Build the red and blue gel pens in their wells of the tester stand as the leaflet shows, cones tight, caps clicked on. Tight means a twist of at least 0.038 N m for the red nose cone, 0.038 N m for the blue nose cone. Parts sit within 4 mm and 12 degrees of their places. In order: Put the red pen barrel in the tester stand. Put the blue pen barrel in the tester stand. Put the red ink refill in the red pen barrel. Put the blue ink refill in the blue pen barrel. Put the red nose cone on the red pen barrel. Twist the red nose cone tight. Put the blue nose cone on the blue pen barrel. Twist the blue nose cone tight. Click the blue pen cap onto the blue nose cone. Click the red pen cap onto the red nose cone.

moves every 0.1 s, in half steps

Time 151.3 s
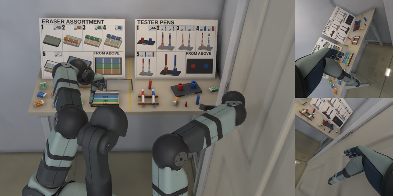C542 R574719468500600500538500592080t513490603i518589604m503589605r489590602e519673395 L460726511500600500462500407081t513510603i518411604m503410605r489410602e453675421

R499498499 L499498499
R489508494500496503500
R475522488500488506500e496502504
R455536485498478510500e493504507
R438552485498470516500e498502507
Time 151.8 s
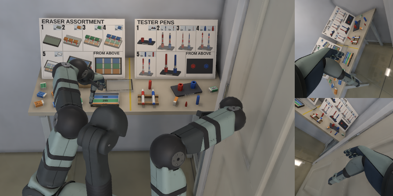C542 R567725466494600499527502596080t513490603i518589604m503589605r489590602e517674395 L460726511500600500462500407081t513510603i518411604m503410605r489410602e453675421

R425564483497464520500e504500504
R418570479497460523500e507500504 L500500497
R416572476497458523500
R416572473497458523500
R417570474498460521500
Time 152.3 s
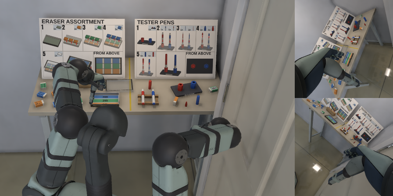C542 R544744460476597491489507599080t513490603i518589604m503589605r489590602e519674396 L460726511500600500462500407081t513510603i518411604m503410605r489410602e453675421

R418568479497462520500
R424564482497464520500
R434558483497468517500
R445548486498476513500e528508520
R455538488498480510500e527506513
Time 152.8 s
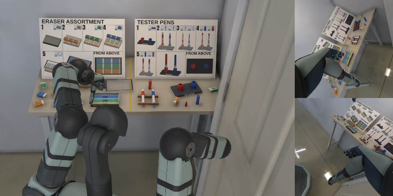C542 R526760456466592480460505592080t513490603i518589604m503589605r489590602e524676403 L460726511500600500462500407081t513510603i518411604m503410605r489410602e453675421

R466526488500484508500
R476516492500490506500
R486506497500496503500
hold
hold
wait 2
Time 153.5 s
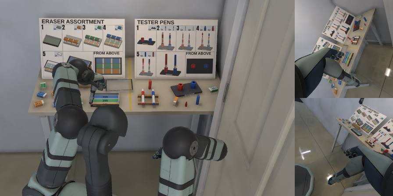C542 R522763454464591478454504589080t513490603i518589604m503589605r489590602e526677405 L460726511500600500462500407081t513510603i518411604m503410605r489410602e453675421

hold
R500498497
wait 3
B501501497
B504505488
B507511476
B511516463
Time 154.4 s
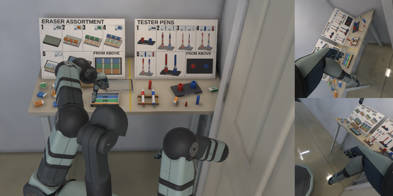C542 R524762454464591479457504590080t513490603i518589604m503589605r489590602e526677405 L464726513500600500459500409081t513510603i518411604m503410605r489410602e453675423

R496500501 B515521453
B518525443
B520527435
B522529429
B524532425
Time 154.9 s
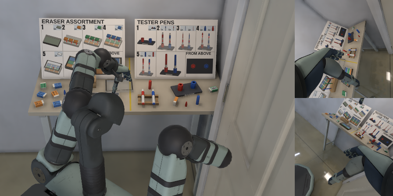C542 R531763455460591487478504597080t513490603i518589604m503589605r489590602e523677407 L486726526500600500440500420081t513510603i518411604m503410605r489410602e456675440

B525533423
B525533422
B525532424
B524530427
B521528433
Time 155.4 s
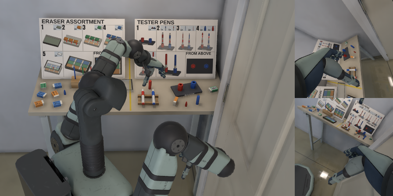C542 R542763455458591499506504600080t513490603i518589604m503589605r489590602e520677410 L518727535500600500420500440081t513510603i518411604m503410605r489410602e466675461

B518525440
B516522450
B513517460
B509512471
B504507483
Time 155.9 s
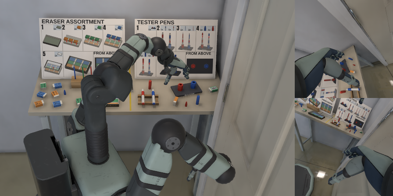C542 R548763452459591506524504597080t513490603i518589604m503589605r489590602e518677412 L539727536500600499411500455081t513510603i518411604m503410605r489410602e474675472

hold
hold
hold
hold
hold
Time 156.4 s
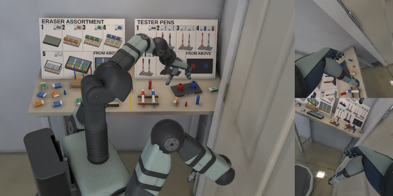C542 R548762451459591507525504597080t513490603i518589604m503589605r489590602e518677412 L539726535500600500410500456081t513510603i518411604m503410605r489410602e474675472

hold
hold
hold
hold
Li501500500r500513501
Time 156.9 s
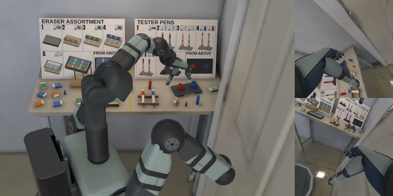C542 R548762452459591507525504597080t513490603i518589604m503589605r489590602e518677412 L540726535500600500410500456081t513510603i518411604m503410605r489410602e474675472

Li502500500m501500500r500537494
Lm502500500r502552471
Lr502539456
Lr502518465
hold
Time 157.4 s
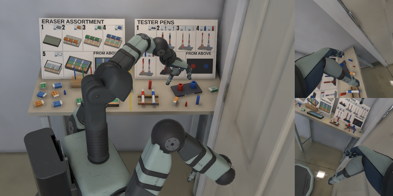C542 R548763452459591507525504597080t513490603i518589604m503589605r489590602e518677412 L540726535500600500410500456081t513510603i520411604m505411605r491466563e474675472

Lr500501494
L497500500t500499500i500504501m500501500r500499496
L487510512499504496500t500496501i500507501m500505500
L475524529497508491500t500493501i500510501m500508500
L455542549495514486500t500491501i500510500m500510500
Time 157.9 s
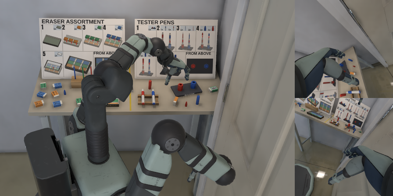C542 R548763451459591507525504597080t513490603i518589604m503589605r489590602e518677412 L537729538503600499409502458077t513507604i520419606m505415605r491466556e474674475

L435558562492520483500t500489500i500510500m500510500
L425570572490524479500t500489500i500510500m500510500e488498609
L425572575492524477500t500489500i500510500m500511500e506518627
L426574576492524477500t500489500i500511500m500511500e493530646
L428574575490526479500t500489500i500507500m500511500e460542658
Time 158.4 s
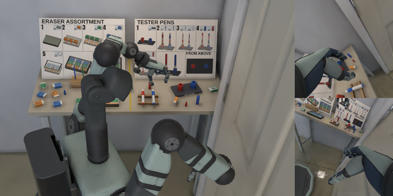C542 R548763452459591507525504597080t513490603i518589604m503589605r489590602e518677412 L520747557521597489404518477044t513490605i520435606m505432605r491466556e470676505

L425572575490524479500t500490500i500505500m500505500e435560657
L424570576492524477500t500497500i500504500m500505500e407576645
L435568568492522480500t500497500m500504500e402588626
L451564556493518484500t500495499i500504499m500503499e408592597
L470560535495512489500t499500500i501500500m500501500e438578565
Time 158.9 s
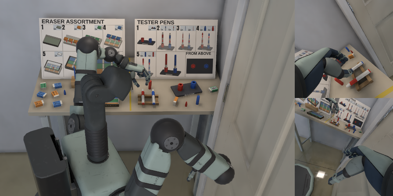C542 R548762452459591507525504597080t513490603i518589604m503589605r489590602e518677412 L503766575534591475406534496027t513481604i520442605m505441605r491466556e447696540

L487552515497506491500t500499500i500499500
L497540503
L501526499
L503512497
hold
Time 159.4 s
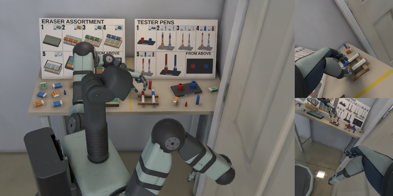C542 R548763452459591507525504597080t513490603i518589604m503589605r489590602e519677412 L501776578537589473407538498026t513480604i520441605m505441605r491466556e444705547

hold
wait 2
L499496496
hold
L499496496
hold
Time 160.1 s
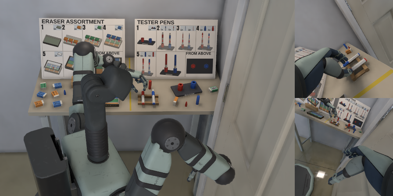C542 R548762452459591507525504597080t513490603i518589604m503589605r489590602e518677412 L501775577537589473407538498026t513480604i520441605m505441605r491466556e444704546

hold
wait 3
L504514496
L510528493
L513534490
L512530489
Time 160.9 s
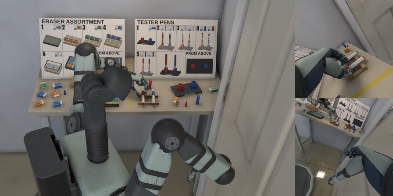C542 R548763452459591507525504597080t513490603i518589604m503589605r489590602e518677412 L503780577537589473407538498026t513480604i520441605m505441605r491466556e446707548

L507524490
L503516492
hold
L500500497
Lt500501500
Lt500502500
hold
Lt500498500i500503500m500503500
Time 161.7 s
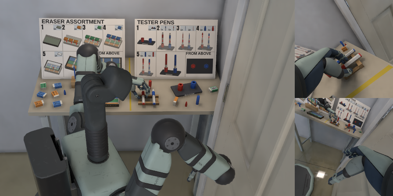C542 R548763452459591507525504597080t513490603i518589604m503589605r489590602e518677412 L505784575537589473407538498025t513479604i520441605m505441605r491466556e447708549

Lt500497500i500505500m500505500
Li500505500m500505500
Lt499497500i500505500m500505500
Li500505500m500505500
Lt500497501i500505500m500505500
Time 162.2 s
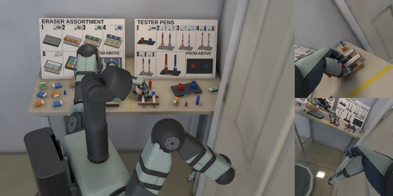C542 R548763452459591507525504597080t513490603i518589604m503589605r489590602e518677412 L505784575537589473407538498015t513475604i520448605m505448605r491466556e447708549

Lt500497501i500506500m500505500
Lt500496500i500506500m500505500
Lt500499500i500501500m500506500
Lt500494499i500503499m500502499r500500499
Lt501490497i499504498m500502498r500500497
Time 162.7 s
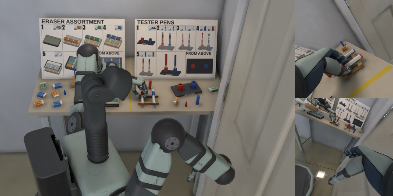C542 R548762452459591507525504597080t513490603i518589604m503589605r489590602e518677412 L505784575537589473407538498009t513474605i520452606m505453606r491466555e447708549

hold
Lt501489497i499506498m500505498r500500498
Lt501491498r500500498
Lr500500498
hold
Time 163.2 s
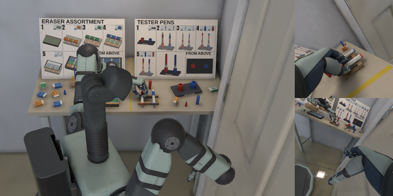C542 R548762452459591507525504597080t513490603i518589604m503589605r489590602e518677412 L505784575537589473407538497007t513473605i521453606m506453606r491466552e447708549

Lt501490497r500500498
hold
Le484502498
Lr500499499e473502498
L500490497503500500500e476494495
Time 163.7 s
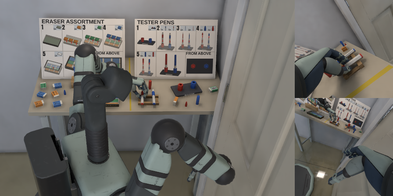C542 R548763452459591507525504597080t513490603i518589604m503589605r489590602e518677412 L505784576537589473407538497007t513472605i521453606m506453606r491466549e444708549

L504468499506500503500
L520450503517494509500
L547440508541482519500
L569438511562474527500
L580442511572470531500
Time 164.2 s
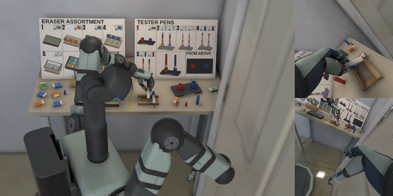C542 R548762452459591507525504597080t513490603i518589604m503589605r489590602e518677412 L513773579526596502404527496006t512472605i521453606m506454606r491465549e456690534

L582452516574468534500
L582462521576468535500t503491498i498507498r500499499
L584470524577468534500e647514361
L586478523576468532500e642552374
L582486518572470531500e628580396
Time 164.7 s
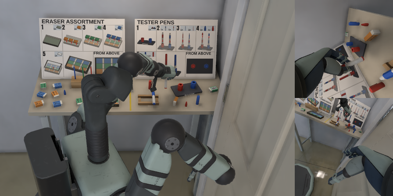C542 R548763452459591507525504597080t513490603i518589604m503589605r489590602e518677412 L534763587487573567403504477006t513472605i520453606m506454605r491464548e494687498

L575494514565474527500e599588438
L563500514556478524500e571582479
L549504514545480518500e555574505
L532510510534484512500e541564516
L517518506520492506500e525546520
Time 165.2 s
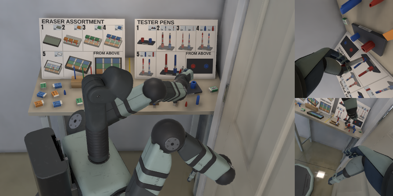C542 R548762452459591507525504597080t513490603i518589604m503589605r489590602e518677412 L549762592461532587409500459006t513472605i520453606m506454605r491464548e512706492

L507518502508496503500e512528516
hold
hold
hold
hold
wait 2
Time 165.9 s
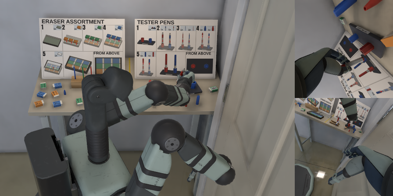C542 R548763452459591507525504597080t513490603i518589604m503589605r489590602e518677412 L550764592459528587409500458006t513472605i520453606m506454605r491464548e514709493

L497500503
hold
hold
hold
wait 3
L500496500493496490500e491488517
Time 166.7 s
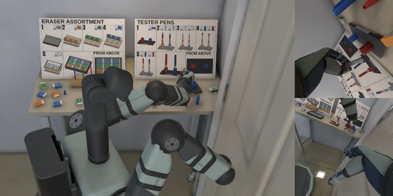C542 R548763452459591507525504597080t513490603i518589604m503589605r489590602e518677412 L550765592459529587410501457006t513472605i520453606m506454605r491464548e514709494

L503494500483492480500
L504494501479492473500e477474534
L504496501479492473500
L501496501483494480500
L500498500489496488500
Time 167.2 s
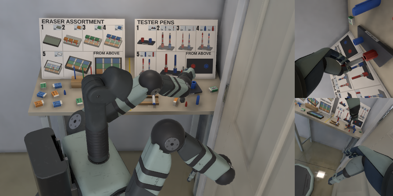C542 R548763452459591507525504597080t513490603i518589604m503589605r489590602e518677412 L552764593462551577414511450006t513472605i520453606m506454605r491464548e508703500

L500500497493498493500
hold
L499498499
hold
Lt503490497m499502499
hold
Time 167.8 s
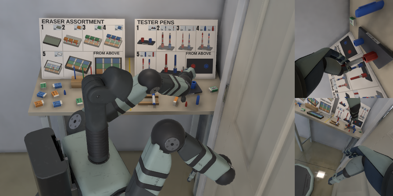C542 R548763452459591507525504597080t513490603i518589604m503589605r489590602e518677412 L552765593462553576415512449006t513472605i520453606m505454605r491464548e508702501

hold
hold
L496500499
L494500500497500500500
hold
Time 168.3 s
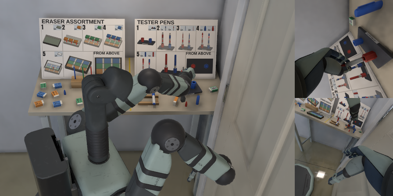C542 R548763452459591507525504597080t513490603i518589604m503589605r489590602e518677412 L551765593462554575415511449006t513472605i520452606m505454605r491464548e507702502

hold
hold
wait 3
L496498499496502499500
L496498499493504496500
L496496499494504497500
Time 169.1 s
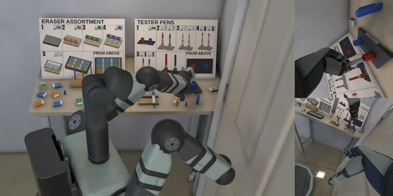C542 R548763452459591507525504597080t513490603i518589604m503589605r489590602e518677412 L551765593465557574414511450006t513472605i520452606m505454605r491464548e506700502

hold
hold
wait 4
L499500499
hold
L500502500t502491497i498508497
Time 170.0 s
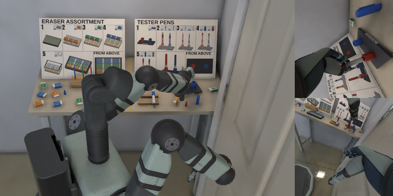C542 R548763452459591507525504597080t513490603i518589604m503589605r489590602e518677412 L551765593465557574414511451006t513471605i520452606m505454605r491464548e505700503

L500504500
L500506500
L499506499
L499506499
L499504499499502499500
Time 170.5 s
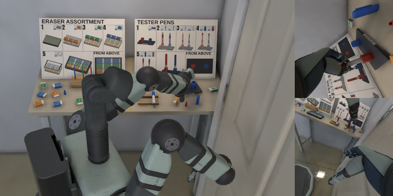C542 R548763452459591507525504597080t513490603i518589604m503589605r489590602e518677412 L551767593465557574414511451006t513472605i520452606m505455605r491464548e506701503

L499502499
hold
hold
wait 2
Lt501491498m500502499
L497498497
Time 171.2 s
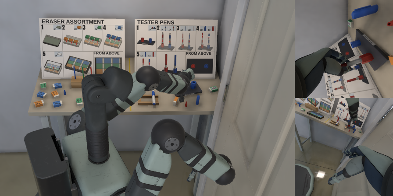C542 R548763452459591507525504597080t513490603i518589604m503589605r489590602e518677412 L551767593466558574413511451006t513472605i520453606m505455605r491464548e506701504

hold
hold
hold
hold
L499506499
